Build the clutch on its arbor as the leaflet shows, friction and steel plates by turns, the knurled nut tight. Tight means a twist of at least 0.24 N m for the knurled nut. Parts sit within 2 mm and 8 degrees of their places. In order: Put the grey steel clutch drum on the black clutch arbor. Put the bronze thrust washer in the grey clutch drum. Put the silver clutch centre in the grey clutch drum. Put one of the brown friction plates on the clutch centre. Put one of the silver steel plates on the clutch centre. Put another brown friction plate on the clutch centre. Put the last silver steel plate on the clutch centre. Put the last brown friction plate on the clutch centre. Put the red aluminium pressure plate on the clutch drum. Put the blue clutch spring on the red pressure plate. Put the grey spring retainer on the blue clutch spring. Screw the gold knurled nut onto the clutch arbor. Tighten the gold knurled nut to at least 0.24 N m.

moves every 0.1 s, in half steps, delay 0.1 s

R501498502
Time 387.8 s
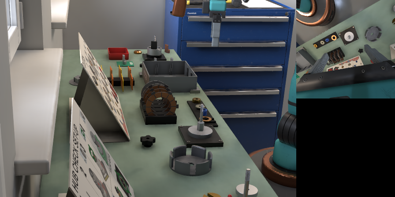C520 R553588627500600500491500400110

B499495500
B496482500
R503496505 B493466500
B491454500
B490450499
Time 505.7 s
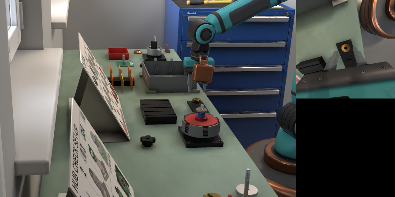C520 R550656702500600500600500507046

R502544499
R502542499
R503534501
R503520501
hold
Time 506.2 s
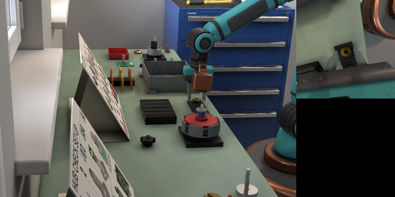C520 R550664702500600500600500507046

hold
hold
R501498502500500500460
R501498502500500500460
R501498502500500500460
R500498500500500500490
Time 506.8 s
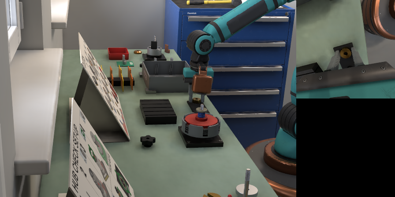C520 R550665702500600500600500507030

R503498501500500500490
R503498501500500500490
R503498501
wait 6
R502498499
hold
hold
R503484501
R501470497498498501500
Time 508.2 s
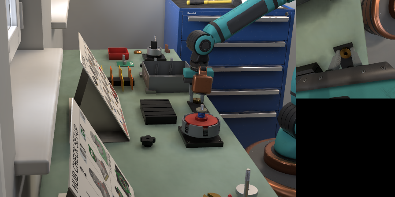C520 R550665701500600500600500507030

R500450483498486501500
R499440462500472500500
R498442436500454500500
R497452417500440500500
R495460407500432500500
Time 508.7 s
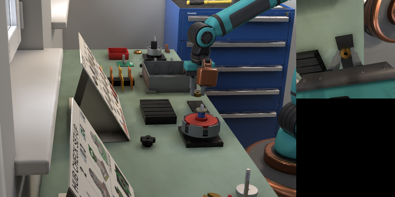C520 R550655693500600500596500528030

R496464404500430500500
R495462402499428498500
R496464401499428498500
R496464401499428498500
R497464403500428500500
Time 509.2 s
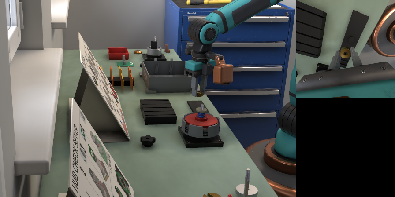C520 R549648673500600501569499572030

R497462403498428501500
R496464404497428499500
R496462404499430498500
R495464402499430498500
R496464401500430500500
